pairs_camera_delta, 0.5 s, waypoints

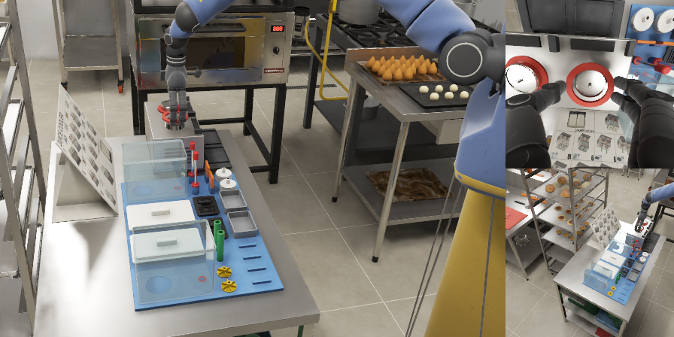R -261 -185 1848, -9 85 52, 25 53 -81, 80, tips 0 -52 177, 15 50 178, -15 50 178. Base. Camera 1000, 6 -86 -51

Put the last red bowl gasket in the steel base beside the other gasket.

position x=-1 y=+8 z=+5 grip=-15 thumb thumb_x=+0 thumb_y=+9 thumb_z=-1 index index_x=+0 index_y=-5 index_z=+0 middle middle_x=+0 middle_y=-7 middle_z=+0 | base forward=+0 left=+1 turn_left=+0.0
